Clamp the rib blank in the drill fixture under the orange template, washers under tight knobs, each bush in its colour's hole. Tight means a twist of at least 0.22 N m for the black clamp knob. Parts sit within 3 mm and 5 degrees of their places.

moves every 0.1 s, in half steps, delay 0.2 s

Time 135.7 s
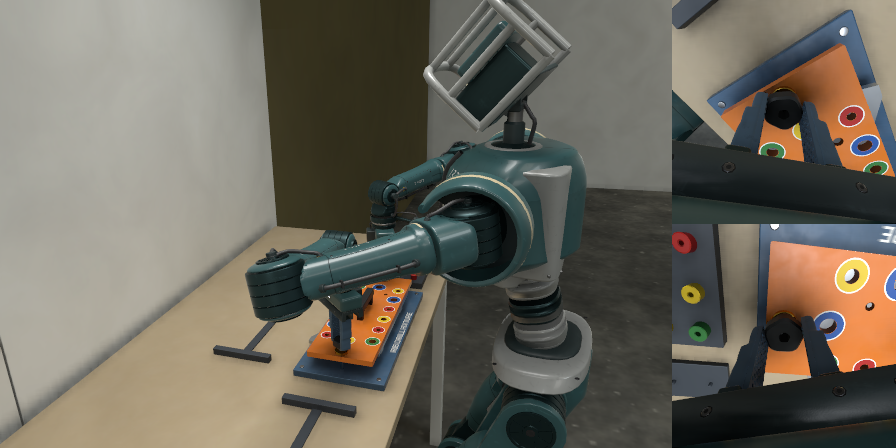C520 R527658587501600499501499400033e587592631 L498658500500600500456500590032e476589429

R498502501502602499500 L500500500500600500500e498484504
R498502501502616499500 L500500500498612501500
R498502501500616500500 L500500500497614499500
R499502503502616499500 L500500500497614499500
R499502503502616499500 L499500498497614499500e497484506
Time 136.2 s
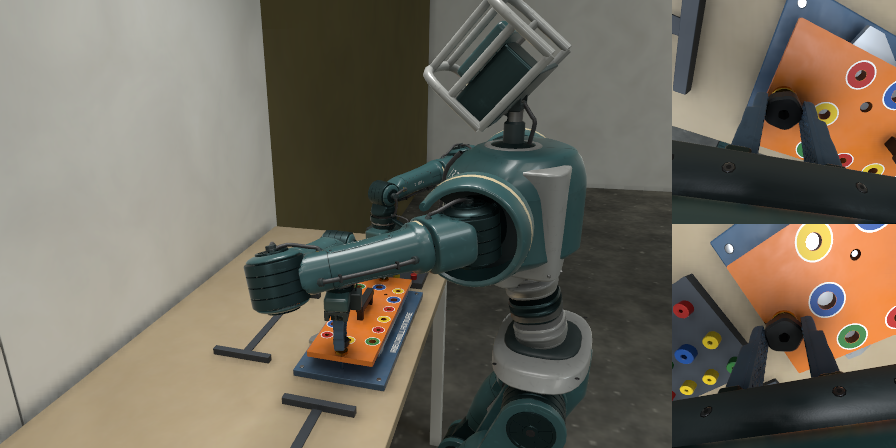C520 R526658586500600499435500424033e587594630 L498658500500600500525500597031e476587430

R499502503502618499500 L499500498497614499500
R499502503502618499500 L499500498498614501500
R499502503502616499500 L499500498498614501500e498484508
R499502503501616497500 L498500497498614501500
R502502503501616497500 L498500497498614501500
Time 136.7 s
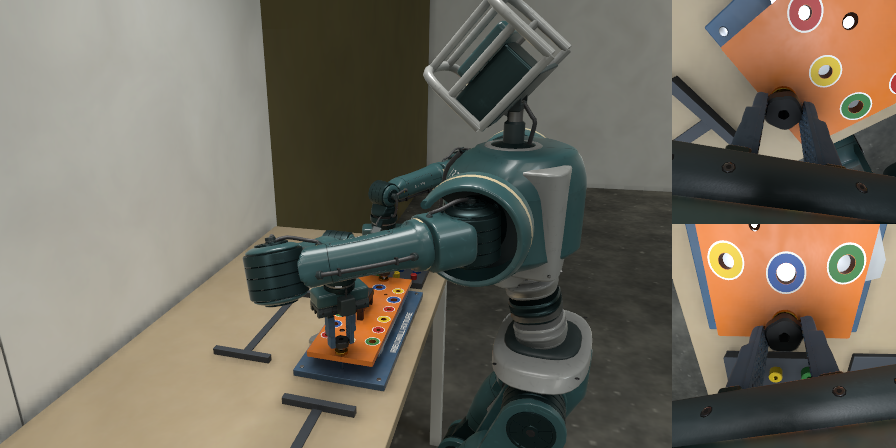C520 R526659586500600500402500517033e588597630 L498658501500600501596499529031e475584431

R502502503501616497500e502504499 L496500498497612502500e498484508
R502502503501616497500 L496500498497612502500
R501502502499616498500 L496500498498614501500
R501502502499616498500e504508500 L496500498499614503500e499484505
R501502502499616498500 L495500499499614503500
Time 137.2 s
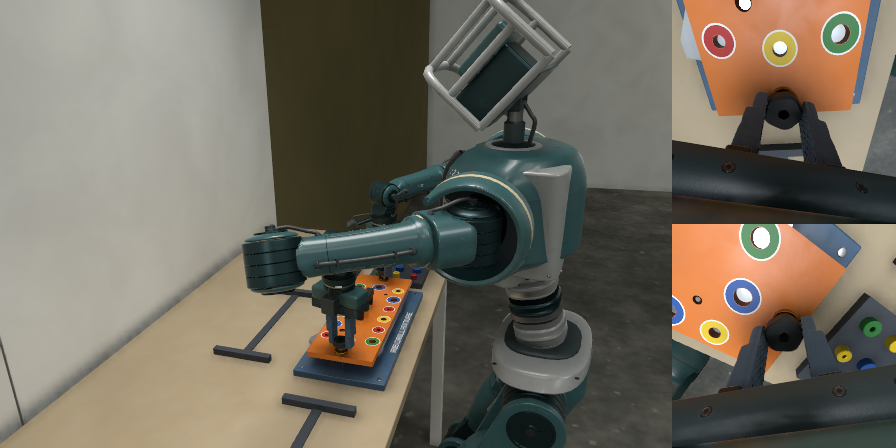C520 R526659586499600500464500593032e588599629 L498658501501600501575500434031e475580432

R501502502499616498500 L495500499499614503500
R501502502499616498500 L496500500499612503500
R501502502499616498500 L496500500499612503500e499482510
R501502502499616498500 L494500501499614503500
R500502500499616498500 L494500501499614503500
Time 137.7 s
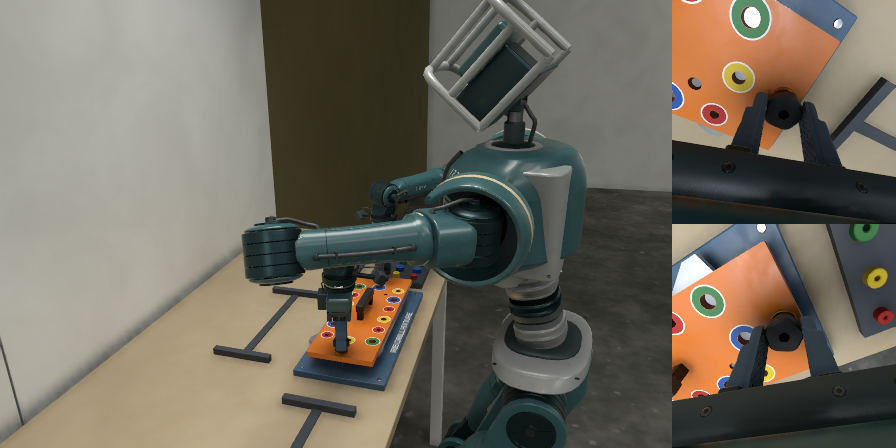C520 R526659587500600501562500578032e589602629 L499658500501600500483500402031e474577433

R500502500499614498500 L495500503501614502500
R500502500499614498500 L495500503501614502500e500482507
R500502500500616500500 L495500503501614502500
R500502500500616500500 L496500505501614502500
R500502500500590500500 L498500504501588502500
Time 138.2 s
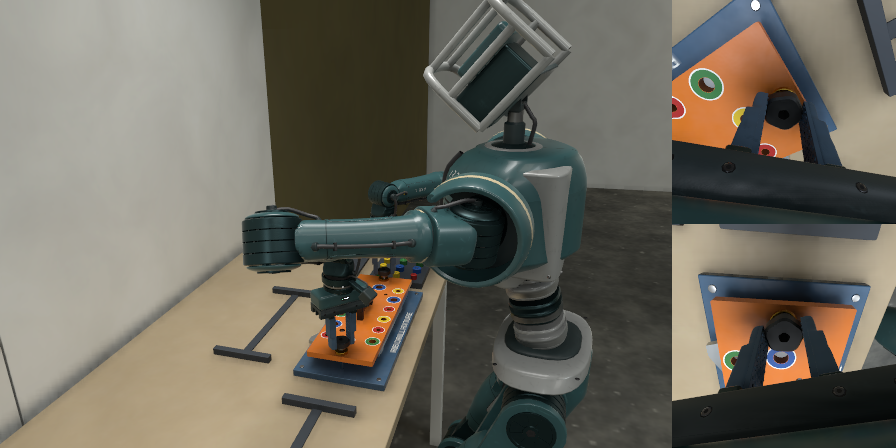C520 R526659587500600500599500486032e589605628 L498658500501600500407500464031e474574435

R498502501500546500500 L498500504501546502500
hold
hold
hold
R498502501500500500514 L498500504501500502515
